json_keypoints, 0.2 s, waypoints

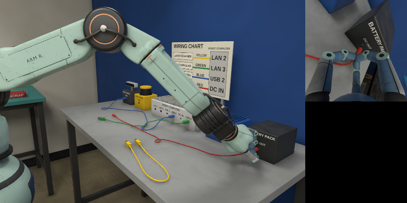R 682 -359 43, 80 -5 -60, 23 -89 38, 1, tips 0 -9 133, 5 3 131, -8 6 133. Base. Camera 18 -729 381, 56 79 -24, 82 -58 0
{"arm": {"points": [586.1, -352.2, 114.8, 679.6, -349.2, 38.9, 684.4, -368.0, 47.0], "thumb": [0.0, -9.3, 133.0], "index": [4.9, 3.2, 130.5], "middle": [-8.5, 6.2, 133.3]}, "base": [0.0, 0.0, 0.000]}

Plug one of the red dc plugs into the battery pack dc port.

{"arm": {"points": [590.1, -352.8, 114.7, 683.8, -348.9, 39.1, 688.7, -366.6, 46.9], "thumb": [0.0, -3.5, 129.0], "index": [0.8, 1.0, 127.4], "middle": [-0.5, 1.0, 127.3]}, "base": [0.0, 0.2, 0.000]}
